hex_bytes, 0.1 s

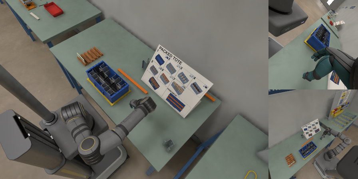R 12 896 408, 7 99 -9, -57 11 82, 52, tips 13 7 105, 18 72 106, 3 72 105. Base. Camera 1031, 0 85 52, 100 0 0

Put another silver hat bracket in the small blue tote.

7D573C81982080D8185A4800800800800800800800800800800800800
